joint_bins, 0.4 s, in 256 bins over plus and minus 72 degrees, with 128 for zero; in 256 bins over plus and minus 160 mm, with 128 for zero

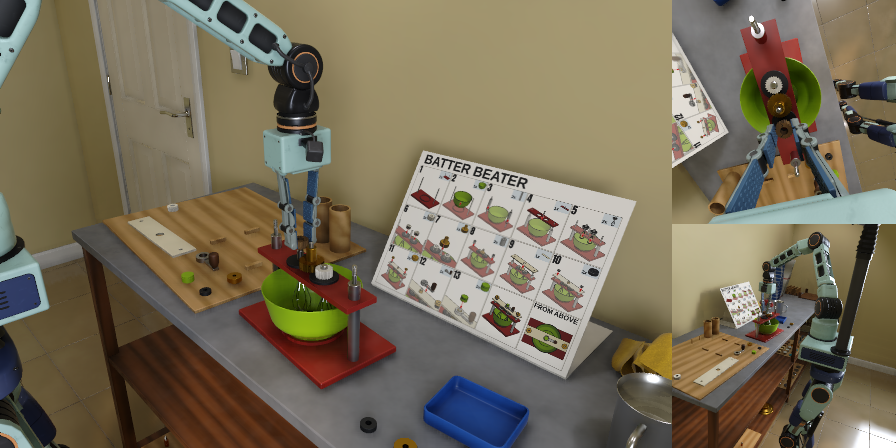R joints 57 34 37 98 -23 56 -96, 471 -250 186, 0 0 -100, -99 10 0, 26. Torso joints 435. Base. Camera -59 -905 559, 63 67 -39, 73 -68 0

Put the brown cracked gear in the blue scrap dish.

129 124 130 125 131 135 125 2 128 128 128 128
